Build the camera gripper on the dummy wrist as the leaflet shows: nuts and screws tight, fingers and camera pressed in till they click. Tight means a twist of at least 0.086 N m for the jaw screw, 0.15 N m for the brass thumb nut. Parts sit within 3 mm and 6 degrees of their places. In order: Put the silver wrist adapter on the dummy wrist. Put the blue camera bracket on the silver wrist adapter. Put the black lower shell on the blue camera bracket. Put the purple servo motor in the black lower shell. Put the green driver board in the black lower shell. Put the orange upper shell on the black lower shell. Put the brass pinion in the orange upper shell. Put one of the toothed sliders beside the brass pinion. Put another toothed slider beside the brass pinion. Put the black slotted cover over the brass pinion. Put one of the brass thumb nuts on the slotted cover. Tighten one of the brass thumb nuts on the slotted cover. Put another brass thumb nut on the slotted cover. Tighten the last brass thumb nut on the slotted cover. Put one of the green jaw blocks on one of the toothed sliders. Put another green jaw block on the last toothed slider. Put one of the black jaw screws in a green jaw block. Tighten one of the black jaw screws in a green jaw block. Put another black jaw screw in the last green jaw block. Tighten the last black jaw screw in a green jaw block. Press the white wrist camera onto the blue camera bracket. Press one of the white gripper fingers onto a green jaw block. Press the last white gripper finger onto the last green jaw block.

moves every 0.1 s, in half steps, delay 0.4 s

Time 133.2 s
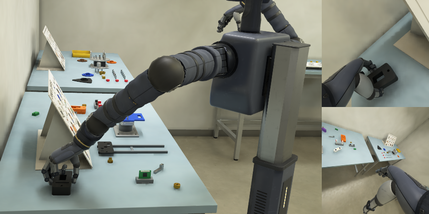C516 R585553794500600500420500560096t515488623i521606624m504606625r487607622l472604602e657563770 L434658575500600500599500514052t515487624i524420625m506420625r490460565l479461558e508560537

Lm500511498r500500497l500500498
hold
Lr500499497l500499498
hold
L500498500
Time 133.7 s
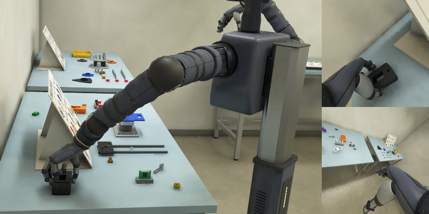C516 R585553794500600500420500560096t515488623i521606624m504606625r487607622l472604602e657563770 L434658575500600500599500514051t515486624i523420625m506421625r490460561l479460555e508560537

L500486500r500499498l500499498
L500470500
L502446499
L502422499i500510499r499498499
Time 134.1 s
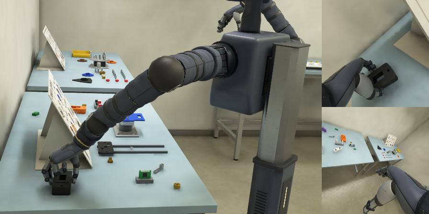C516 R585553794500600500420500560096t515488623i521606624m504606625r487607622l472604602e657563770 L434658575500600500599500514051t515486624i523420625m506420625r490459558l478459552e508560537

L501398502e549480481
L500380500e551484482
L500372500
L501372502
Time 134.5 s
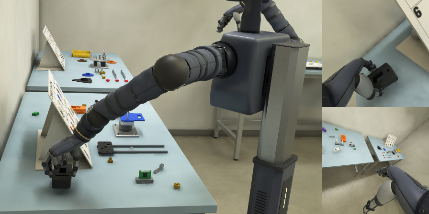C516 R584553794500600500420500560096t515488623i521606624m504606625r487607622l472604602e657563770 L434650575500600500599500514051t515486624i523420625m506421625r490458556l478458551e511559536

L504378514500508500500
L508388534500520500500e513496499
L518426566500540500500e500508500
L526466597500558500500
